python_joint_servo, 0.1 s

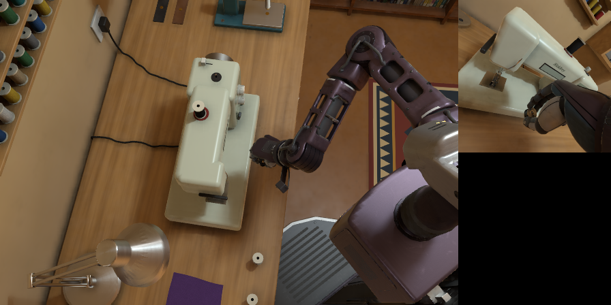R joints 74 20 -118 126 20 -80 103, 364 34 190, 1 0 -100, 94 34 1, 14, tips 13 24 104, 20 50 105, 6 51 105, -8 34 50, -17 33 45. Torso joints 779. Camera 98 265 1253, 30 -16 -94, -59 -81 -5
arm.servo_j([1.296, 0.347, -2.055, 2.193, 0.342, -1.398, 1.806])
arm.gripper.move(0.014)
arm.move_thumb(0.013, 0.024, 0.104)
arm.move_index(0.020, 0.050, 0.105)
arm.move_middle(0.006, 0.051, 0.105)
arm.move_ring(-0.008, 0.034, 0.050)
arm.move_little(-0.017, 0.033, 0.045)
torso.move(0.779)

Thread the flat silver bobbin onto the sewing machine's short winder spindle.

arm.servo_j([1.535, 0.341, -2.079, 2.221, 0.533, -1.301, 1.840])
arm.gripper.move(0.000)
arm.move_thumb(0.014, 0.038, 0.101)
arm.move_index(0.019, 0.044, 0.103)
arm.move_middle(0.005, 0.045, 0.103)
arm.move_ring(-0.008, 0.035, 0.048)
arm.move_little(-0.017, 0.033, 0.044)
